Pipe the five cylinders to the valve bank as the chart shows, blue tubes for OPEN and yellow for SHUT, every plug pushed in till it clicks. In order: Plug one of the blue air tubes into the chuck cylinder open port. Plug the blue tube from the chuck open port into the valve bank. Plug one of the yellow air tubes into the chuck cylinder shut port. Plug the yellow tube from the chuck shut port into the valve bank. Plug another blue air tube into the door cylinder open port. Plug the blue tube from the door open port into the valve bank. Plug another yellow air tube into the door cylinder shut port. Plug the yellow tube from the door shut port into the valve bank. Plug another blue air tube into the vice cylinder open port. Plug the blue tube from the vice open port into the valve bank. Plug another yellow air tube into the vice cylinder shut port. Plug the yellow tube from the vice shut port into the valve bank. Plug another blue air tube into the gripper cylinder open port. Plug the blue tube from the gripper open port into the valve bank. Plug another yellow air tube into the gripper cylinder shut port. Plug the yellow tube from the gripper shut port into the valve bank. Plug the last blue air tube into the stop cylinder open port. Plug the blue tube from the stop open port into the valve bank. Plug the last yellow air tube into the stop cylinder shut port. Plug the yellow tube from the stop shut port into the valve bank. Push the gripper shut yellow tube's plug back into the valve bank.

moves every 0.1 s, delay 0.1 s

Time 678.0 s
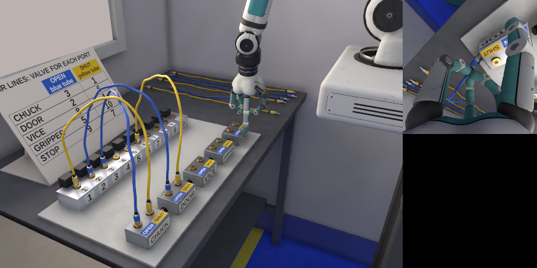C528 R535624521505599510412500547003t500490634i592470644m507506631r494508633l409470644e559467491

R494496488493499504500i498501501
R494498488493499504500t500507494r503494496l501501500
R497499493m496499498
hold
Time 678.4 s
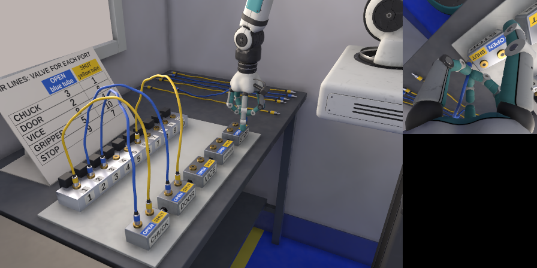C528 R533622517500600501411499546002t500491634i589471645m506505631r495508633l411471645e560465490

R501500499r504494496
hold
Rt500508493i501499500m496498497r504493495l499499500
Rt500513489i503499498m493495494r507490491l496499499
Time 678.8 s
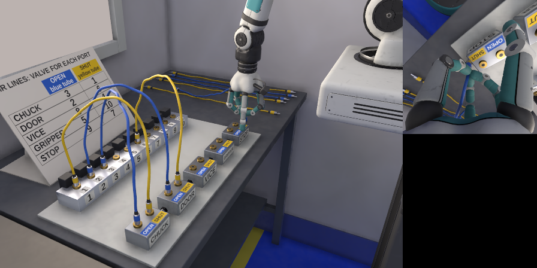C528 R533622516500600500411500546002t500491634i589471645m506505631r495508633l411471645e560465490

R501499500t500517484i502499499m491492490r509486487l498499499
R503491503i501500500m492492491
R505482506i499500501l502500501
R504472505500497500500i498501501
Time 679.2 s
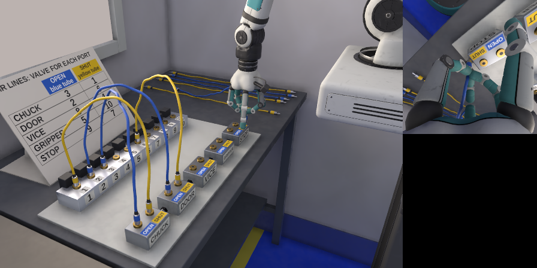C528 R533620517500600500411500546000t500491633i592470644m505504630r495508632l409470644e561464490

R503464501500494500500l502501501
R501454498500492500500
R499446495499490500500i499500500
R497443492499488500500
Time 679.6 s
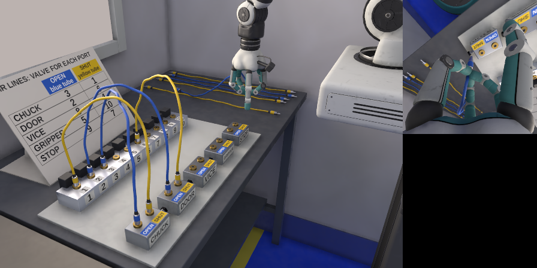C528 R534602518499600500407499537000t500491633i590471645m505504630r495508632l411471645e571455481

R497442491500487499500
R496441490500486499500
R494442488500486500500
R492444484499486500500
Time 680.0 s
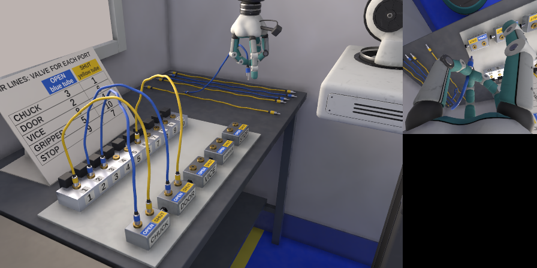C528 R532577513500600500402500518000t500491633i589471645m505504630r495508632l411471645e586445465

R490447481499486500500
R486456476500487500500
R481467471500488500500
R476483465499491500500
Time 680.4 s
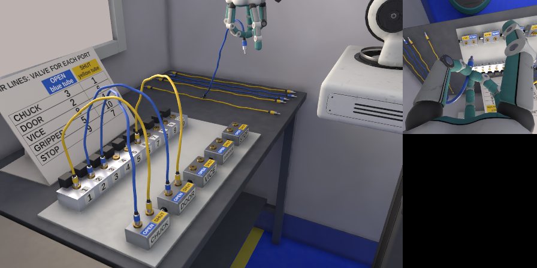C528 R526556504500600500400500497000t500491633i589471645m505504630r495508632l411471645e598442453

R472498460499494500500
R472512459500495499500
R475523462501497499500
R481535468503499500500
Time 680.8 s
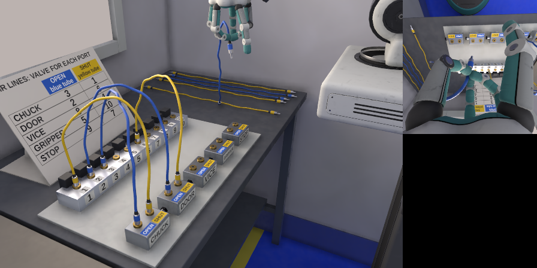C528 R514556486501600501401501488000t500491633i589471645m505504630r495508632l411471645e596442452

R487545473505499499500
R492551477506499499500
R495555480506500499500
R496556481506501499500
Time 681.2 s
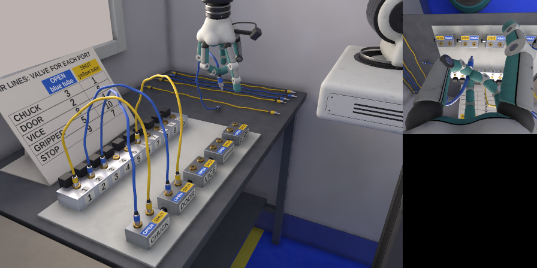C528 R509577474503600509401505487000t500491633i589471645m505504630r495508632l411471645e582445454

R495554481507501499500
R490547477506500499500
R484538472504500499500
R478526468503500500500
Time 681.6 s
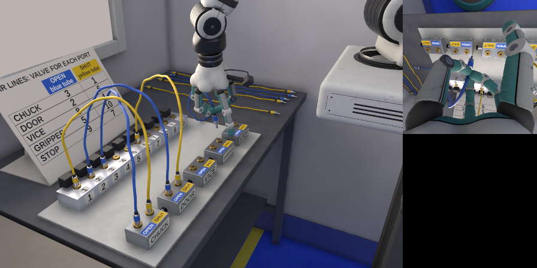C528 R504600465507598519401509488000t500491633i589471645m505503630r495508632l411471645e561453451

R474517466
R476513470
R481514478
R489515488
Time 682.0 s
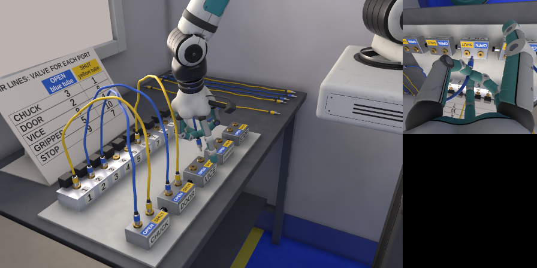C528 R493608451507598521401509488000t500491633i589471645m505503630r495508632l411471645e548462444

R497516495
R501511499
R501504500
hold
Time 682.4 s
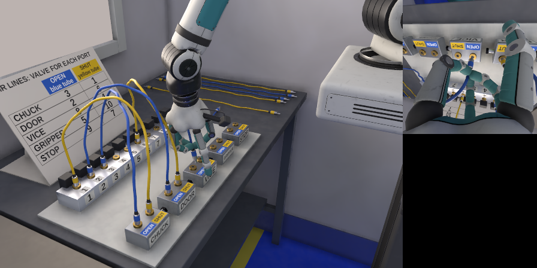C528 R491614448507598521401509488000t500491633i589471645m505503630r495508632l411471645e542467442

hold
hold
hold
R502499501
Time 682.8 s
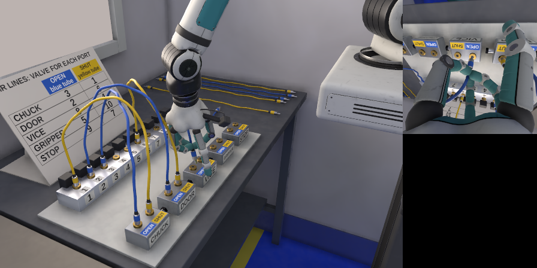C528 R491614448506598521401509488000t500491633i589471645m505503630r495508632l411471645e542467442

R502498502
hold
hold
hold
R502502502503499507500
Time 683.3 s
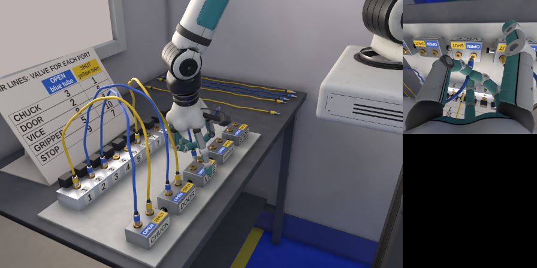C528 R491614449506598520401509488000t500491633i589471645m505503630r495508632l411471645e542467442

R503505503505499514500
R504506502504499515500
R503505501502498511500
R501505500501498506500
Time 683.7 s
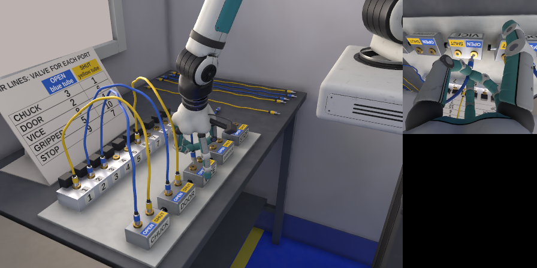C528 R491616450491596525401494487000t500491633i589471645m505503630r495508632l411471645e544465441

R500504501
R501504501
R501504501
R502505500
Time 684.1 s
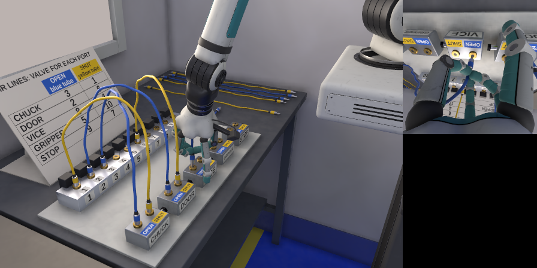C528 R491618450485595526402489485000t500492633i589471645m505503630r495508632l411471645e543466440

R502506500
R502506501
R502506501
hold
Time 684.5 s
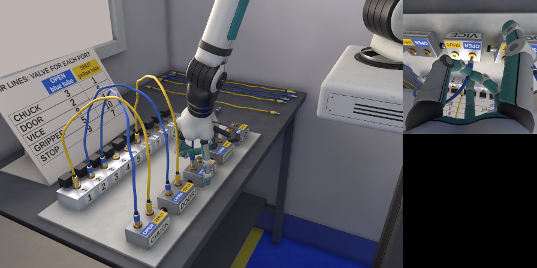C528 R491619450485595526402489485000t500492633i589471645m505503629r495508632l411471645e543467440

hold
hold
hold
R501501502
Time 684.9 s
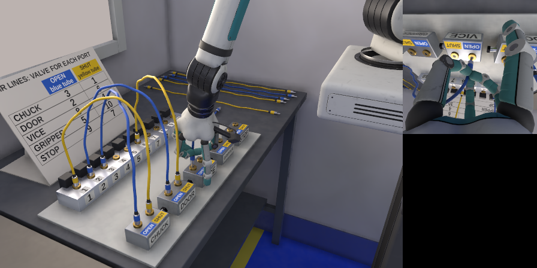C528 R491619450485595526402489485000t500492632i589471645m505503629r495508631l411471645e542467440

R501497502
R501496502
R501494501
R501492501
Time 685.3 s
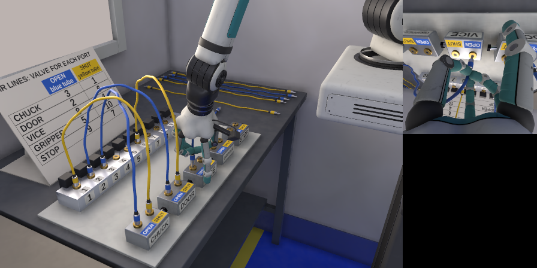C528 R491618450485595526402489485000t500492633i589471645m505503629r495508632l411471645e544466440

R502491501
R502493501
hold
R501499500
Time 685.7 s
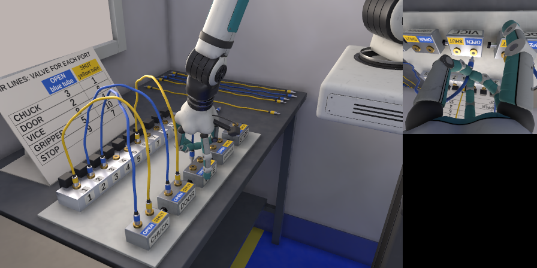C528 R491615450485595526402489485000t500492633i589471645m505503629r495508632l411471645e546464440

hold
hold
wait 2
R501502501499501497500
R501505500498501494500
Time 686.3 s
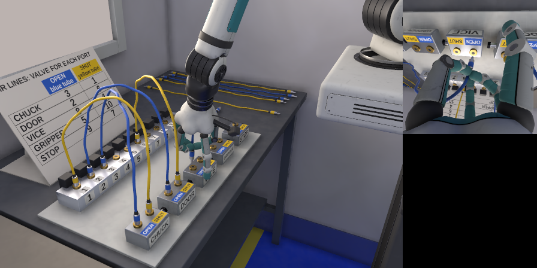C528 R491615450485595526402489485000t500492633i589471645m505503629r495508632l411471645e546464440

R501506499498501496500
R501505500
R502504500
R502504500500500500500
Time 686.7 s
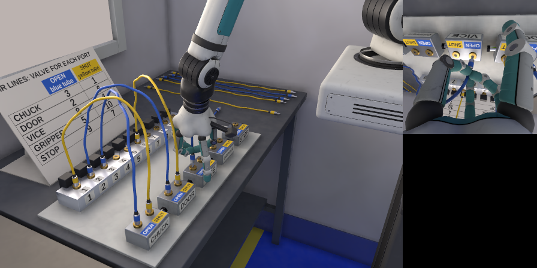C528 R491618450491597524401494487000t500492633i589471645m505503629r495508632l411471645e543466441

R501504500
R501505501
R502504501
hold
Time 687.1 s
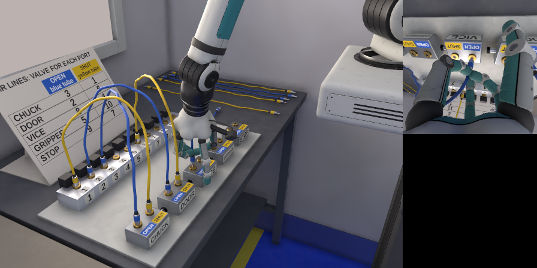C528 R491620450491597524401494487000t500492633i589471645m505503629r495508632l411471645e542467441

R502501500
hold
hold
R502504501
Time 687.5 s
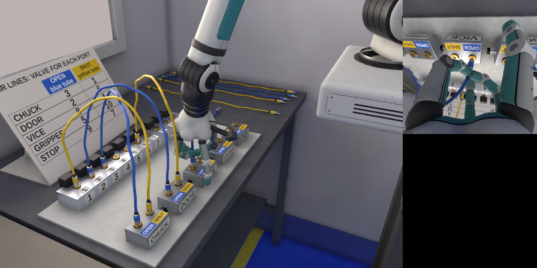C528 R491620450491597524401494487000t500492633i589471645m505503629r495508632l411471645e541468441

R502507501
R502508500
R502509500
R502511501
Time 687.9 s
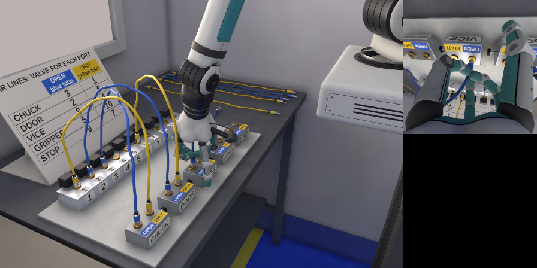C528 R491621450491597524401494487000t500492632i589471645m505503629r495508631l411471645e540469440

R502511501t500516486
hold
R502507501
hold
